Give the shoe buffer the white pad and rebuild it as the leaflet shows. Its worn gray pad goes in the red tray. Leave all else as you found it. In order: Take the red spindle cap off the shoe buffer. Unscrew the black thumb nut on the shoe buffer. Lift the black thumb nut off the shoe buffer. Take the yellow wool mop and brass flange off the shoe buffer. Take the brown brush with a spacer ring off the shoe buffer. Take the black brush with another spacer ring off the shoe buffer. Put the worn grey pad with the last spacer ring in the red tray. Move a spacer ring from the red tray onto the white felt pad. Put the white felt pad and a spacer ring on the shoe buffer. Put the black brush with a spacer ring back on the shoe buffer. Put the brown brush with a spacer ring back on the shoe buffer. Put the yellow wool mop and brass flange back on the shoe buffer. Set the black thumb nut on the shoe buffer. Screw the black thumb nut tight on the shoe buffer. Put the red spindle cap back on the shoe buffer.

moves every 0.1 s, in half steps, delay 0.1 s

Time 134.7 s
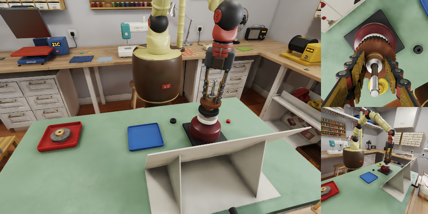C535 R552582393502600498407503536035e520460478

hold
hold
hold
hold
hold
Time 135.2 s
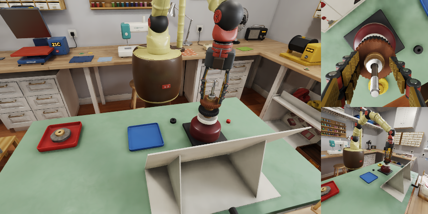C535 R552582393502600498407503536058e520460478

R497492504
R498480510
R505470527
R516468554
R526480582500498500540
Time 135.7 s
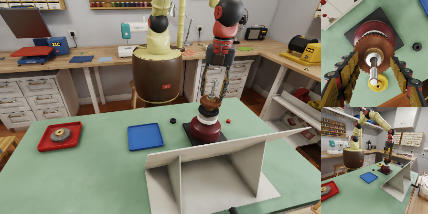C535 R553579396502600498407503536058e520458480

R532496602500494500540
R531522605502484500540
R531548595502470500540
R528572580502460500540
R524586569502456498540
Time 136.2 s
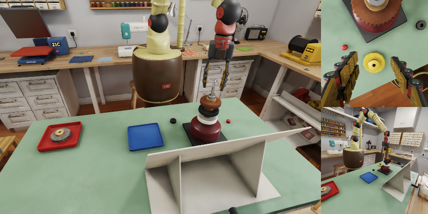C535 R561584420502600498403502522062e522452493

R519592562500454498540
R514596557500454498534
R509598549500456500500
R507600540500458500500
R505586527500468498500
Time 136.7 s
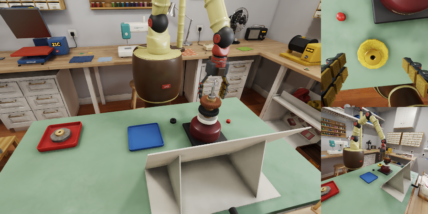C535 R565609434502600500401502483103e529459490

R503560515500482498500
R501528504
R498508502
hold
hold
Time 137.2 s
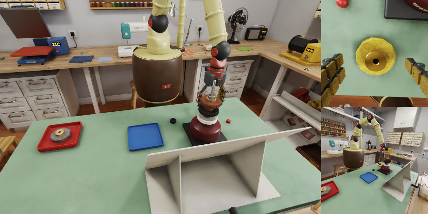C535 R566620437502600500404502472107e534466486

hold
R498508502
R495520503
R493534503
R494538501
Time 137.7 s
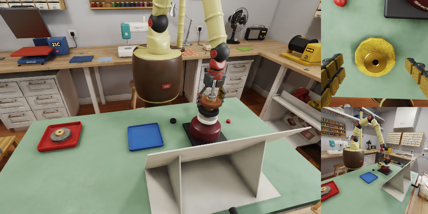C535 R566623437502600500404502472107e534467485

R496534501
R498522502
R498510502
R498500502
hold
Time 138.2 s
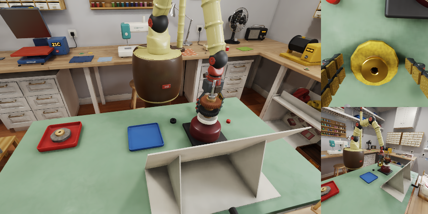C535 R566630437502600500404502472107e536472481

R498496500500500500466
Re506498487
hold
hold
hold
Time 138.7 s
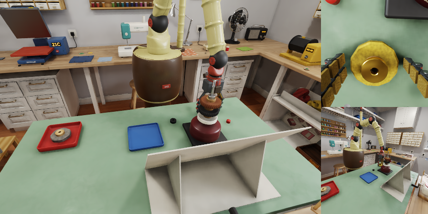C535 R566630437502600501404502472098e537472480

hold
hold
hold
hold
hold
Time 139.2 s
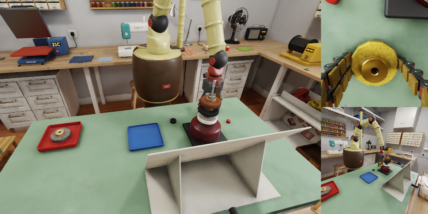C535 R565630437502600500404502472082e537472480

R498494502
R498486502
R498472500
R498452500
R496438499
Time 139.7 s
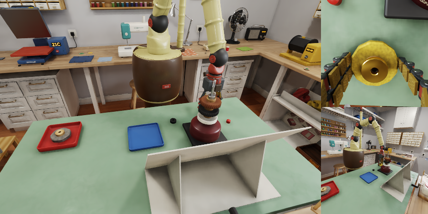C535 R566627437502600500404502472082e536470482

R498440500
R498456500
R498478500500500500500
R498490500
hold
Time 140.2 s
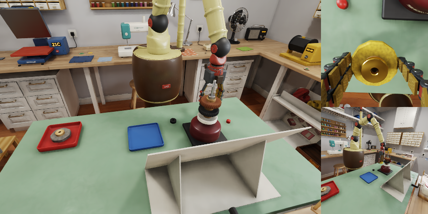C535 R565617437502600500404502472082e533463486

hold
R494482497500496500500
R492466488500492500500
R490444476500488500500
R487432469500486500500
